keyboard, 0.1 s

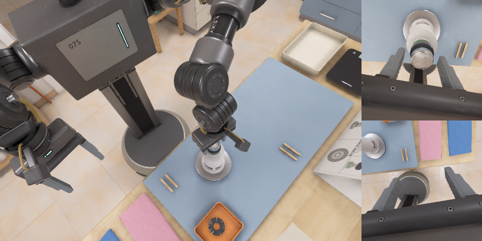R -271 438 116, 20 96 -17, -64 0 -77, 80. L 23 614 230, 0 100 0, -82 0 -58, 60. Base. Camera 840, -11 88 45, 99 12 0

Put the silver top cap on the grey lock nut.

L> x1
